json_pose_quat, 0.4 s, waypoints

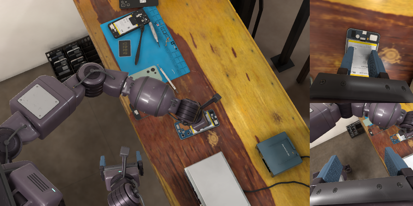R 540 22 1119, 23 77 -60, 96 -29 -1, 94. L 893 135 786, 41 -3 -91, -7 -100 0, 34. Camera 490 -422 2600, 14 36 -92, 91 -42 -3
{"right": {"position": [0.540, 0.022, 1.119], "rotation": [0.271, -0.721, -0.529, -0.355], "gripper": 0.094}, "left": {"position": [0.893, 0.135, 0.786], "rotation": [0.007, 0.977, -0.032, 0.210], "gripper": 0.034}}

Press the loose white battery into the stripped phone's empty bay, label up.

{"right": {"position": [0.540, 0.022, 1.118]}, "left": {"position": [0.894, 0.136, 0.781]}}
